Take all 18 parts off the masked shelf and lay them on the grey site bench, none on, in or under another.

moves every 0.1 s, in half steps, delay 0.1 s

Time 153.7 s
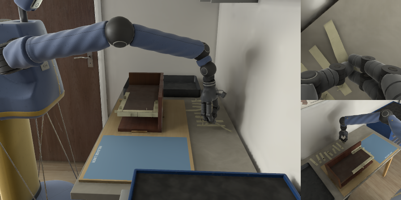C520 R577653571510599499430507429000t500493676i515504677m485505678e469536532

R471530503500502514500
R475524503500500510500
R481518504500500507500
R487512502499500506500
R491506501501500504500
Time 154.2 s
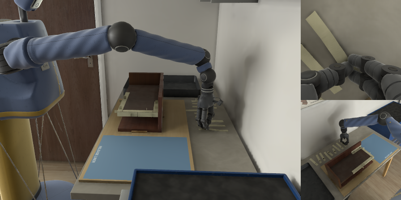C520 R572660571502600500429501429000t500493676i515504677m485506678e470540533

hold
hold
hold
hold
Rt500501500i500499500m500499500
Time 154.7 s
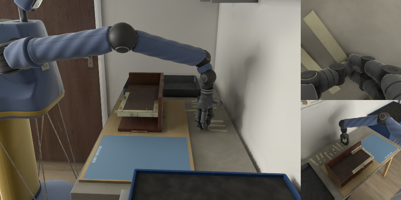C520 R571660571500600500430500429000t500493676i515504677m485506678e471540534

Rt500499500i500501500m500501500
Rt500498500i500502500m500502500
Rt500496500i500504500m500504500
Rt500495500i500505500m500505500
Rt500487500i500514500m500514499
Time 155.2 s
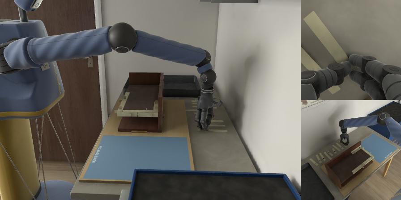C520 R571660571500600500430500429000t500490676i515506677m485508679e471540534

Rt500486501i500517501m500515500
hold
hold
Rt500497500
hold
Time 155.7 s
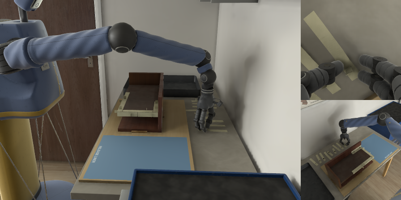C520 R571660571500600500430500429027t500475677i515524678m485524679e471540534

Rt500499500
hold
R497496502
R495492503
R494486502
R490476502
R485468503
R481458504498504501500
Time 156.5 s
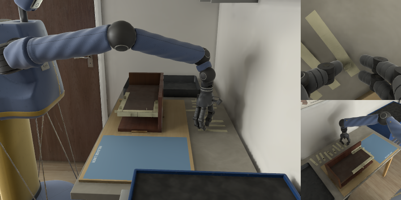C520 R570657571500600500430501429028t500474677i515524678m485524679e470539533

R473450504498510501500
R467438506500518500500
R461430507500524500500
R455424509500530500500
R449420511501534502500
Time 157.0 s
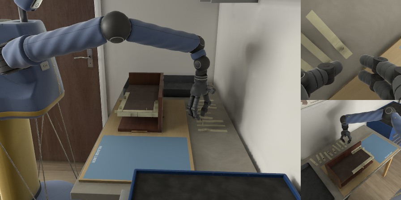C520 R562642572501600500420501440028t500474677i515524678m485524679e466529526

R446416513501536502500e475446481
R440420515500536503500e470436489
R436422520500536503500e469434490
R433428520500536503500e468438488
R429432520501538502500e467444484
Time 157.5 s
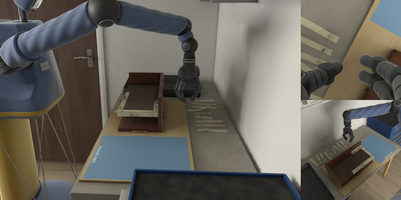C520 R547622576501600500405501470028t500474677i515524678m485524679e457513518

R426438523501538502500e465444488
R422442525500536503500e466452487
R420446529500536503500e466454490
R417454531502538503500e466454490
R415460532502536503500e470466485
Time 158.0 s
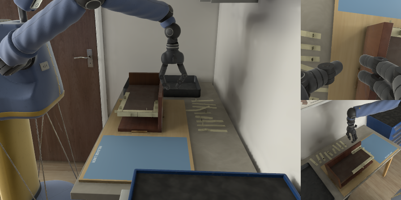C520 R525605583501600500400501508028t500474677i515524678m485524679e443494512

R412466535501536502500e475478481
R410476536500536503500e471468493
R410482538500538503500e475468496
R408488540501538502500e484486487
R408498540502536503500e492502481
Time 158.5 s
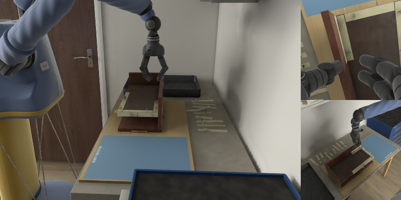C520 R504599591502600499408502538028t500474677i515524678m485524679e436487509

R410506538502536503500e497510485
R411514540502536503500e503514491
R412522542501536502500
R415532542501534502500
R420542539501530504500
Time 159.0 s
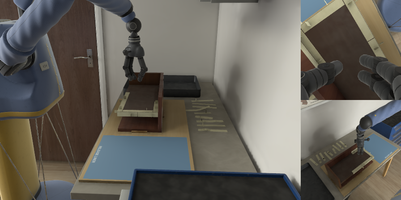C520 R478604602502600500427501569028t500474677i515524678m485524679e436489506

R431552534501524504500e526528506
R442558528501516502500e526528509
R457554523
R470544516501502502500
R484530509
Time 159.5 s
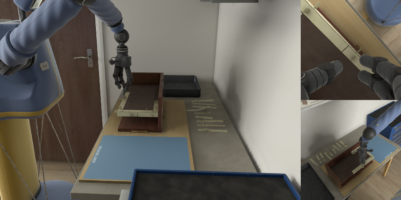C520 R465617609501600500437501578028t500474677i515524678m485524679e441494509

R492518503
R497508502
hold
hold
hold
R498504501t500505500i500494500m500494500
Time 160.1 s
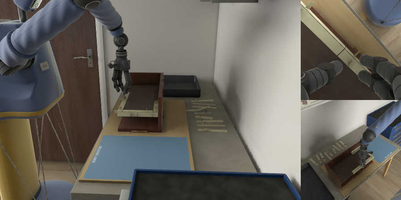C520 R464621609500600500437500578028t500474677i515524678m485524679e444497510

R498512501
R500524503t500505500m500494500
R500532503t500505500i500494500m500494500e514518502
R500532503t500505500i500494500m500494500
R498526504t500505500i500494500m500494500
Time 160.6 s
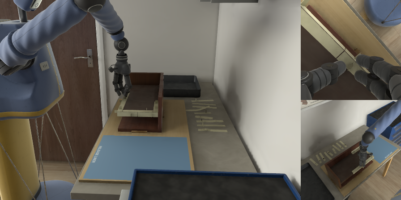C520 R464628609500600500437500578012t500482677i515516678m485516679e447501511

R497516502t500505500i500494500m500493500
R498508501t500505500i500494500m500493500
R498502501t500505500i500494500
Rt500505500m500496499
Rt500502499i500497499m500496499
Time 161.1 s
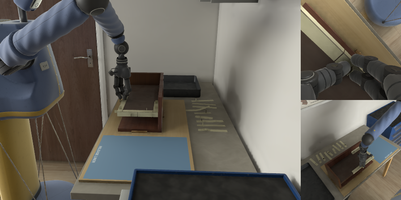C520 R464631609500600500437500578000t500488677i515508679m485508679e448503511

Rt500509496i500492496m500492496
Rt500516492i500487494m500487494
Rt500519490i500485493m500483492
Rt500517491
hold
Rt500517491i500487494
hold
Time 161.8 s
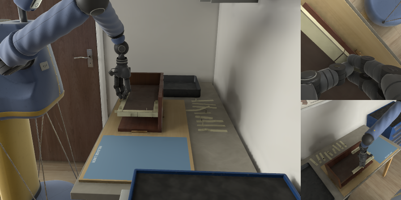C520 R464631609500600500437500578000t500493675i515502676m485504677e448503511

R498496501t500518490i500487493m500484492
R498494501t500519490i500486493m500483492
R498490504
R498488504m500482491
R499484506
R499482508
R498480511i500485493
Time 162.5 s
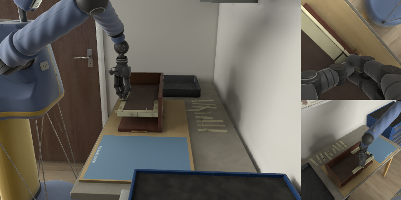C520 R464629610500600500437500578000t500494675i515502676m485504678e448501511

R499480513
R499476516
R499472516
R499470516t500519489i500485492
R498472518e494484512
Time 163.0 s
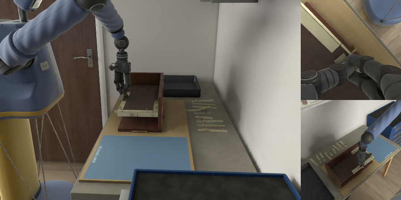C520 R464624613500600500437500578000t500494675i515502677m485503678e447499513

R499472520e494482512
R499472520
R499472520
R498470518
R498460518
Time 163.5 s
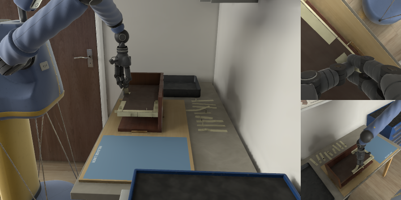C520 R465616618500600500437500578000t500494675i515502677m485503678e445493517

R499452520
R498440518e480468507
R498434514e475464503
R499444508
R498462504
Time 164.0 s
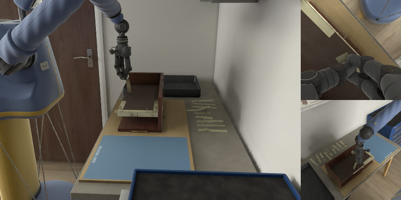C520 R465603621500600500437500578000t500494674i515502677m485503677e441486519

R500480503t500510496i500493497m500493496
hold
Rt500519490i500485492m500483491
hold
Ri500484492
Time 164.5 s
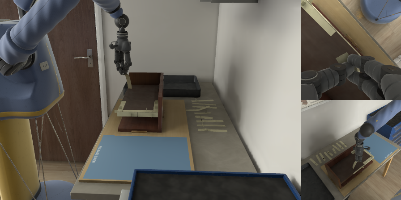C520 R465598622500600500437500578000t500495675i515503677m485503678e439484519

Rt500504498i500497498m500497497
R497500502
Rt500519489i500484492m500482491
hold
Rt500518490
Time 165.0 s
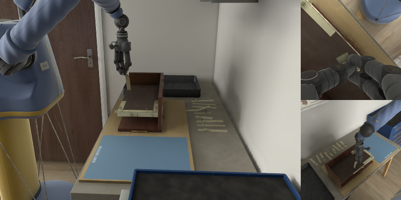C520 R465599622500600500437500578000t500495674i515503677m485504677e439484519

Rt500509496i500493497m500492496
Rt500507497i500495498m500494497
R501492502t500505498i500497498m500496497
R507482500t500503499i500498499m500497498
R521468495499504498500t500510495i500490496m500488495
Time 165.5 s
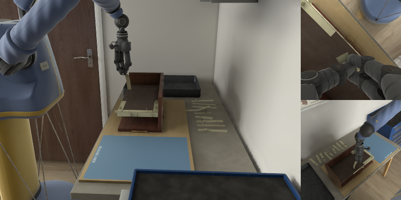C520 R465598622500600500437500578000t500495675i515504677m485504678e439484519

R536454489500508497500t500509496i500491497m500489496e475476493
R553444482502516496500t500507496i500492497m500490496e456454496
R571442472504522495500t500499501i500501500m500501499e458460493
R585450465503528493500t500507497i500494497m500492496e477484484
R592466458504532492500t500507497e496508476
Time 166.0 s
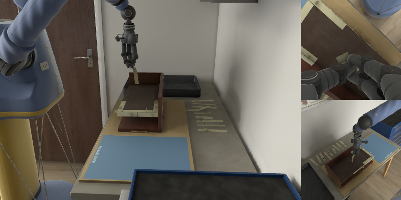C520 R477586617502600501446500584000t500494675i515503677m485504678e431476518

R598480451506534491500t500506497e503518473
R597492450506536491500m500492497e509522474
R595500451506536491500i500494498e514528478
R597506450506536491500e517532479
R597516450506534491500m500493497e520538476
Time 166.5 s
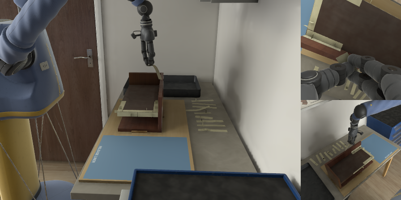C520 R503582604509599505475498597000t500494675i515504677m485504678e432479512

R595522451508534490500e523542477
R594526449509536491500e523544477
R593528448509536491500
R592532450509534491500
R589538453510534493500
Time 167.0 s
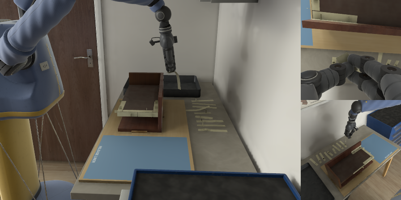C520 R530588589517598508507491599000t500494675i515503678m485503678e437489507

R589542453510534493500
R587544454511534492500
R584548456511534492500
R586552455511534492500
R582554457513534494500
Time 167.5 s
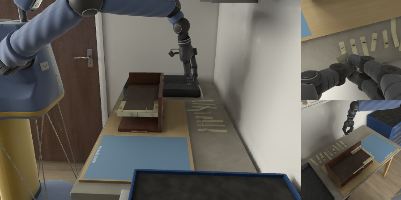C520 R557602574525596511539479590000t500494675i515503678m485503678e447508502

R579558460513534494500
R577564463513532494500e530568498
R576570466513528494500e532568504
R568570472510522493500
R558572479507514495500
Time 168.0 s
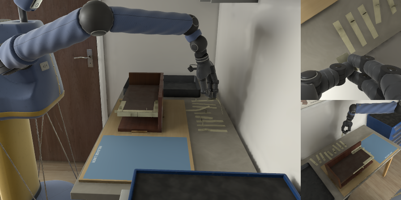C520 R576617564531594514560470574000t500494675i515503678m485503678e453521502

R543572485504508499500
R524568493502504503500
R500562500500500507500
R478560503499498513500e517532520
R463556504500498514500e514524517
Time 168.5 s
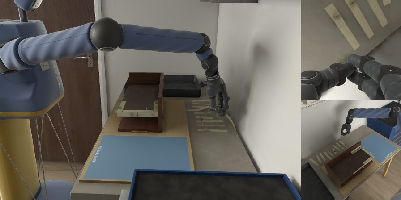C520 R585638559528595515566470569000t500494675i515503678m485504678e460536507

R457554505500500517500e515528519
R457552505501498519500
R459548507502498520500
R462544505501498519500
R467536506500498514500
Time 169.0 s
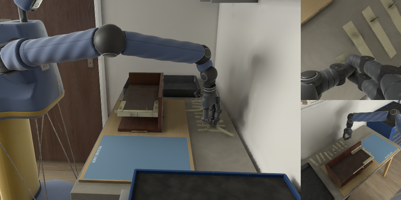C520 R574652560511598517569480569000t500494675i515503678m485503678e463542510

R473528504501500512500
R477524502500500510500
R484516501499500508500
R490508502499500506500
R492502503
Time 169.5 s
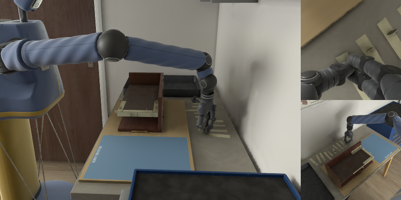C520 R569659560503598517571486569000t500494675i515503678m485504678e464545512

R494500502
hold
hold
Rt500503499i500497499m500497499
R500496503t500501500i500499500m500499500
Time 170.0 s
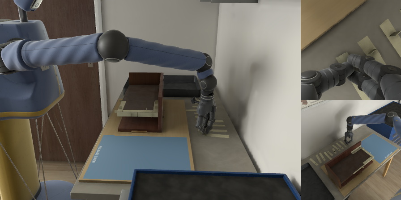C520 R568660560502599517571487569000t500494675i515503678m485504678e464545512

Rt500498500i500502500m500502500
Rt500497500i500503500m500503500
Rt500496500i500504500m500504500
Rt500491500i500510500m500510499
Rt500483501i500513500m500515499
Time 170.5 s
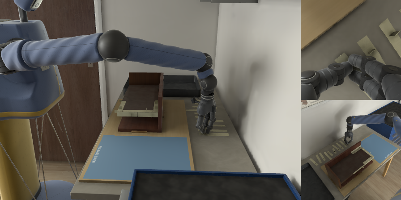C520 R568660561502599517571487570000t500490675i515507678m485508679e464545512

Rt500486501i500516500m500516499
Rm500511500
Rt500497500
hold
Rt500499500
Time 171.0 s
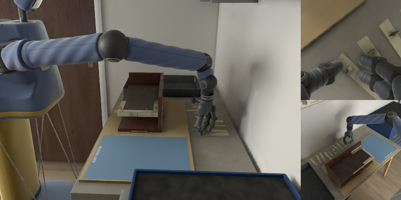C520 R568660561502599517571487570027t500475676i515524678m485524678e464545512

hold
R497496502
R497492502
R498488501
R497480500
R496470501500498500500
R493458500e499476508
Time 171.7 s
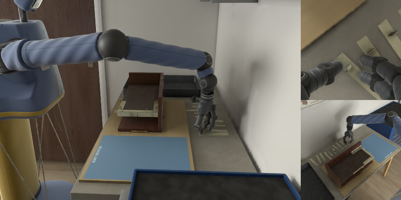C520 R568658560502599517571487570027t500475676i515524678m485524678e464543512

R492446499500496500500e497472507
R487432499499492498500e493466500
R482420503498486497500e486452498
R472410505497480495500e481444494
R462402509494478495500e476440490
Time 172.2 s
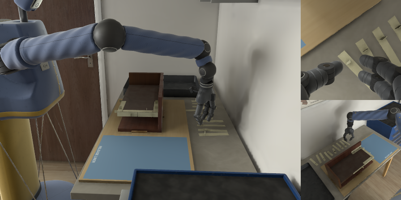C520 R566643560502599517566486574027t500475676i515524678m485524678e461533510

R453402513494476495500e471436486
R442404518494474495500e466434482
R433414522494472495500e464440479
R422422528494472495500e461444476
R415434532495474496500e461452476
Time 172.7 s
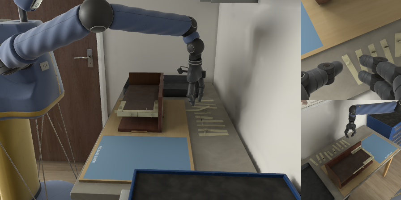C520 R551617564506599512543487589027t500475676i515524678m485524678e448511501

R409444534495474496500e461456476
R404454538493472497500
R400462543493472497500
R400472545495474496500
R397480545495474496500e471474483
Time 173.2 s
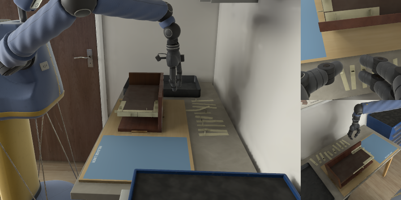C520 R526604574509599508519490598027t500475676i515524678m485524678e437501494

R396488546493474497500e476474490
R395494549493472497500e482480495
R395504549494472499500e486486498
R397508548494474499500e490486502
R397512548492474499500e496488508
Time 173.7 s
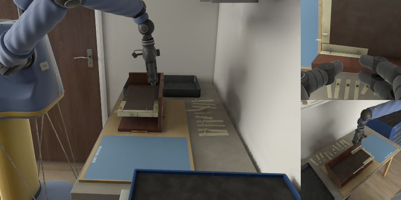C520 R499603586512599505494496600027t500475676i515524678m485524678e431494493

R398518549492474499500e502488513
R401524550493472497500e507490520
R401528550494472499500e513494525
R405536549493474500500e521498534
R408544550493478500500e528500544
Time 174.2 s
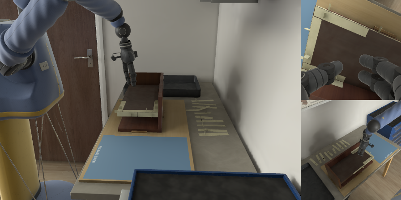C520 R472609598514599501470504595027t500475676i515524678m485524678e433489500

R418550547496482501500e534506545
R429554542497486500500
R450554533498492501500
R468552525
R485540518
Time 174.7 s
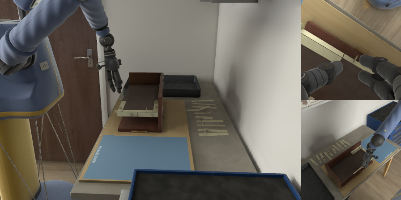C520 R455622608515599498458508590027t500475676i515524678m485524678e441491512

R494524509
R498510504
hold
hold
R500498503
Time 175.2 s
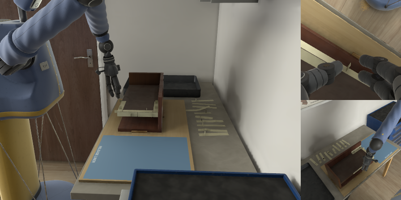C520 R454628610515599499458507590027t500475676i515524678m485524678e446495515

hold
hold
R500506503t500504500i500496500m500496500
R502514503e506510498
R507522503t500504500i500496500m500495500e510516500
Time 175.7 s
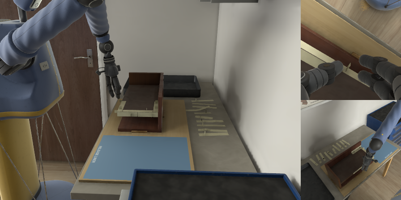C520 R454629610514599499458507590024t500476676i515522678m485523678e446496515

R508528501t500504500i500496500m500495500e514524500
R508530501t500504500i500496500m500495500e516526499
R506526501t500504500i500496500m500495500
R504516502t500504500i500496500m500495500
R501508502t500504500i500496500m500495500
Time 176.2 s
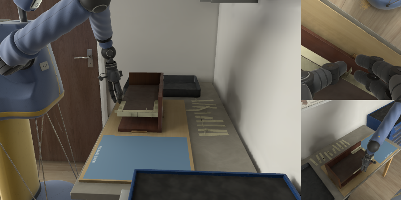C520 R457637610514599499458507590011t500483676i515516678m485515678e450501517

R500502503t500504500i500496500m500495500
Rt500504500i500495500m500495500
Rt500504500i500495500m500495500
Rt500504500i500495500m500496500
Rt500504500i500496500m500497500
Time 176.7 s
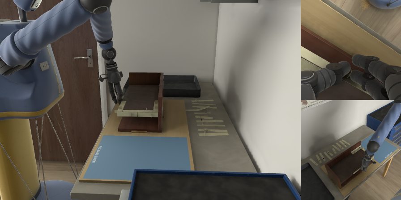C520 R457638610515599499458507590000t500489676i515510678m485508678e450502517

Rt500505498i500496498m500496498
Rt500513494i500490495m500489495
Rt500520489i500485492m500483492
Rt500521489i500485493m500482492
Rm500483492
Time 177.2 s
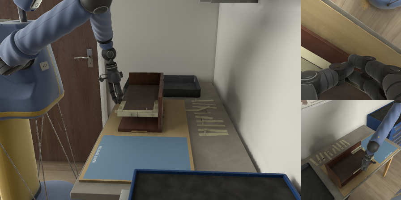C520 R457638610515599499458507590000t500493675i515504675m485506677e450502517

R497496502t500519490
R495496503m500482491
R491498504i500487494
R489498505
R486496505
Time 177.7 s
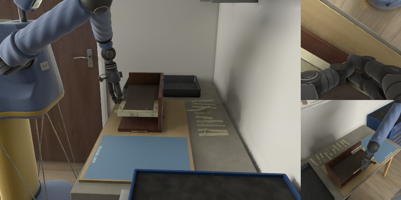C520 R456638611515599499458507590000t500495675i515504676m485505677e451502518

R485496506
R482498510500500503500
R479496512500500507500
R476496514501500512500
R471498515500502514500
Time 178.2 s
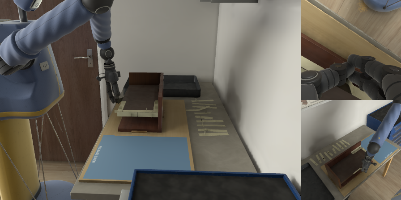C520 R452638613512599499457506590000t500495675i515504676m485505677e451502519

R468498513500502517500t500518490
R471498515501500519500t500516491i500488494m500486493
R473496517502500520500t500518490i500487494m500485493e504514492
R474494516502500520500t500519489i500486493
R473486517501500519500
